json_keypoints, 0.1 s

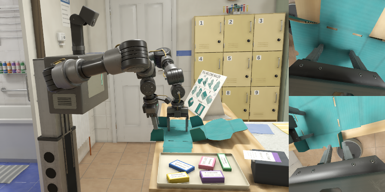R 449 -58 84, 13 25 -96, 4 -97 -25, 32. L 541 89 15, 0 0 -100, 100 4 0, 84. Base. Camera 644 -1244 472, -20 96 -20, 98 20 -3
{"right": {"points": [433.8, -87.7, 199.0, 448.0, -32.7, 90.1, 449.9, -83.1, 77.3]}, "left": {"points": [541.4, 89.2, 134.7, 593.2, 91.6, 14.7, 489.7, 87.0, 14.7]}, "base": [0.0, 0.0, 0.000]}

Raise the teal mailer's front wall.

{"right": {"points": [393.8, -73.3, 199.6, 437.6, -38.5, 90.0, 439.3, -92.5, 86.9]}, "left": {"points": [543.6, 89.6, 121.6, 595.4, 92.6, 1.7, 492.0, 86.8, 1.6]}}
